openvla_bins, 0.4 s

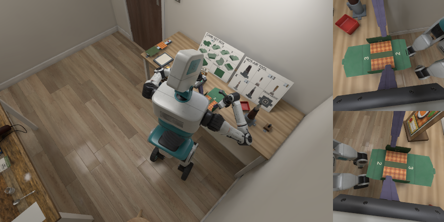R 403 -40 1529, -27 22 94, 74 -58 35, 0. L 305 -134 1585, 28 73 62, -74 58 -34, 0. Base. Camera 1365, -1 -52 -85

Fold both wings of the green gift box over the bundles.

123 130 142 126 129 126 0 132 139 138 132 126 130 0 128 128 128
